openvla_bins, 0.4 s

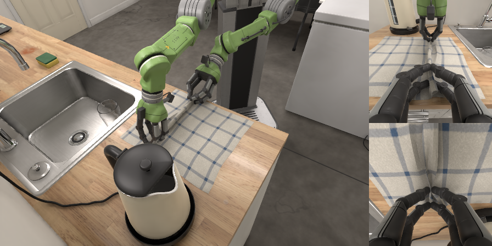R -105 52 748, -9 81 57, 79 41 -46, 0, tips 18 -7 148, 18 9 148, -18 6 148, -18 -6 148. L 31 -90 855, -52 85 -13, -79 -41 46, 0, tips 18 4 147, 18 -5 148, -18 -8 143, -18 8 143. Camera 1511, -9 -67 -74

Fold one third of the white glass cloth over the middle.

128 128 128 128 128 128 0 128 147 116 128 103 109 128 104 108 128 153 109 128 128 128 128 128 128 0 128 126 127 128 130 125 128 130 126 128 126 126
